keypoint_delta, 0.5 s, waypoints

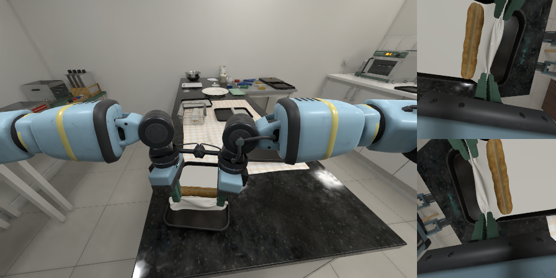R 34 361 219, -15 98 -13, 9 14 99, 5. L -90 360 231, 11 98 -16, -10 -15 -98, 3. Base. Head 0 35. Camera 409, 0 57 82, 100 0 0

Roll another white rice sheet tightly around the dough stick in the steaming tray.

R506500545496482448496495454 L504501545494482449495495454 B500500500
